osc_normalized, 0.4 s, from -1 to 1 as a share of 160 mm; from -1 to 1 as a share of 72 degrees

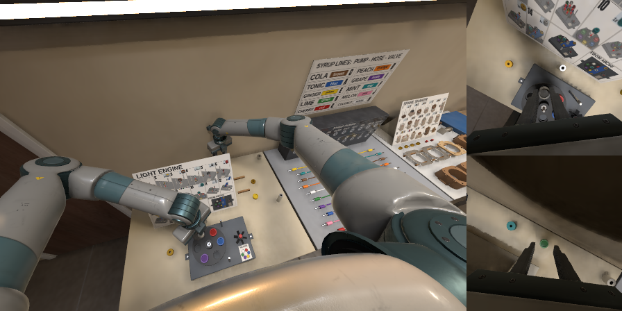R 720 -113 83, 10 4 -99, 33 -94 0, 48. L 328 59 127, 0 0 -100, 64 -77 0, 28. Base. Camera 132 -23 810, 62 -18 -76, -28 -96 0

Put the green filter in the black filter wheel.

[-0.001, 0.002, -0.119, 0.000, 0.000, 0.000, 0.24, -0.003, 0.001, -0.013, 0.000, 0.000, 0.000, 0.68, 0.000, 0.000, 0.000]
